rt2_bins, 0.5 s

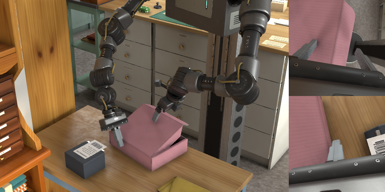R 544 25 59, 4 50 -86, 100 4 7, 0. L 327 55 139, -5 -48 -88, -100 -5 8, 107. Base. Camera 1425 1277 1109, -55 -69 -47, -78 63 0

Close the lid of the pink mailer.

0 128 128 128 128 128 128 254 142 128 127 129 129 128 89 128 128 128
